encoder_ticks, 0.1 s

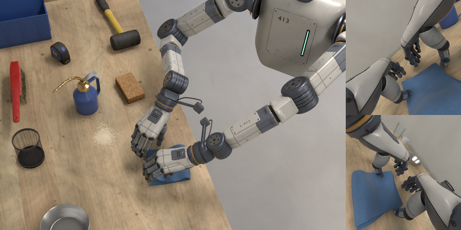R joints 22 47 -28 109 19 -67 45, 511 -251 36, 18 -4 -98, 97 -14 19, 59, tips 15 9 124, 21 84 126, 4 83 125, -13 84 122, -28 84 110. L joints 82 -14 -132 35 20 12 94, 576 -194 35, 21 -33 -92, -49 78 -39, 44, tips 15 -18 124, 21 -76 125, 4 -76 126, -13 -74 122, -28 -78 110. Torso joints 636. Camera 1385 273 1436, -56 -29 -77, -47 88 1
2300,2577,1724,3283,2268,1287,2558,59,15,9,124,21,84,126,4,83,125,-13,84,122,-28,84,110,2984,1892,542,2444,2272,2189,3120,44,15,-18,124,21,-76,125,4,-76,126,-13,-74,122,-28,-78,110,636

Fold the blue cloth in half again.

2327,2587,1730,3277,2307,1272,2533,60,15,10,124,21,84,126,4,84,125,-13,85,122,-28,87,109,2989,1899,575,2455,2253,2171,3123,44,15,-17,124,21,-76,126,4,-77,126,-13,-77,121,-28,-78,110,637
